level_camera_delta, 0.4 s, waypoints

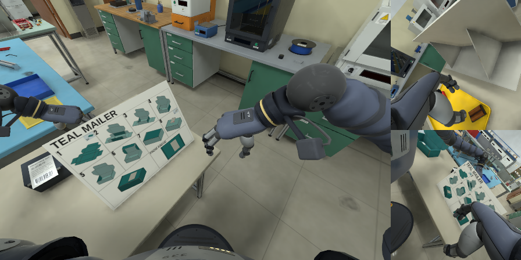R 81 332 202, 0 100 0, -98 0 18, 66, tips 15 6 125, 23 87 125, 7 87 125, -10 40 66, -21 39 59. L -438 448 362, -3 99 13, -97 0 -25, 49, tips 15 -15 124, 24 -79 125, 7 -78 125, -10 -40 66, -22 -39 59. Base. Head 2 50. Camera 586, 0 77 64, 100 0 0

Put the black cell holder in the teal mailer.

R499500502500500500500t500500500i500500500m500500500r500500500l499500500 L481553520485499497501t500500500i500499500m500499500r500500500l500500500 B500500500
